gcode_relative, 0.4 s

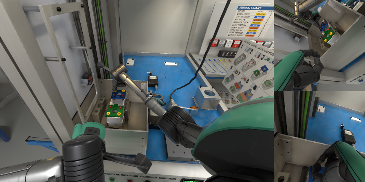R 675 -320 981, 27 22 -94, 61 -79 -1, 8, tips 15 30 124, 15 62 126, 6 44 72, -10 40 64, -21 39 58. L 319 -63 1072, 26 25 -93, -83 55 -9, 0, tips 33 -78 95, 29 -110 121, 5 -40 64, -10 -37 59, -22 -38 54. Base. Head -36 36. Camera 83 -51 1438, 65 -47 -60, -58 -81 2

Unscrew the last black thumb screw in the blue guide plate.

T1 G91 G1 X2.2 Y1.1 Z-0.3 A-9.6 B10.6 C37.2 S0.0
T1 M100 (thumb) 0.2 1.4 -0.4
T1 M100 (index) 0.1 -0.5 -1.0
T1 M100 (middle) 0.1 0.4 -4.3
T1 M100 (ring) 0.1 0.0 -3.4
T1 M100 (little) -0.3 0.8 -3.1
